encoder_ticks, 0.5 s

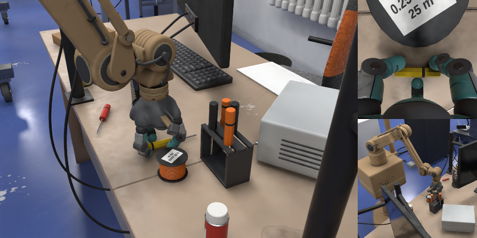R joints -20 64 152 0 90 -135, 582 199 21, 0 0 -100, -90 43 0, 44, tips 0 -32 120, 28 16 120, -28 16 120. Torso joints 130. Camera 415 -420 468, 29 81 -52, 94 -34 -1
1822,2776,3776,2048,3069,517,44,0,-32,120,28,16,120,-28,16,120,130

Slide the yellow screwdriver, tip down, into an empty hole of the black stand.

1822,2776,3776,2048,3069,517,17,0,-19,120,15,9,123,-15,9,123,130
